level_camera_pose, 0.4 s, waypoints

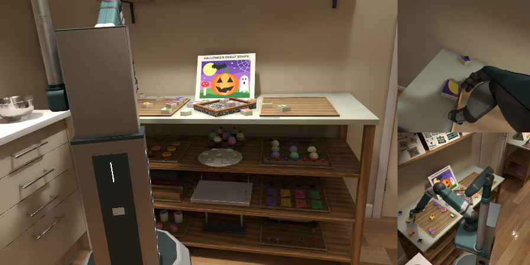R -458 334 1906, -34 94 3, 40 11 91, 58, tips 15 11 124, 21 83 126, 4 84 125. Base. Camera 402, -2 31 95, 100 6 0
R385583727466594503540511591058t500500500i500500500m500500500 B500500500

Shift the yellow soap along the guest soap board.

R388586730463593507545511589058t499499500i500501500m500501500
